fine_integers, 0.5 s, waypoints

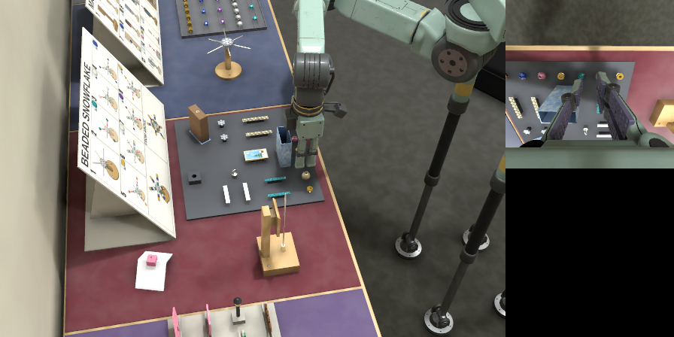R 603 93 57, 1 0 -100, 0 100 0, 24. Base. Camera 878 1019 1110, -11 -65 -75, -98 17 0
60264,9272,5682,54,31366,58,2400,0,0,0

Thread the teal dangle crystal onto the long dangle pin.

59389,7347,4095,66,31396,3,2400,-10,20,0
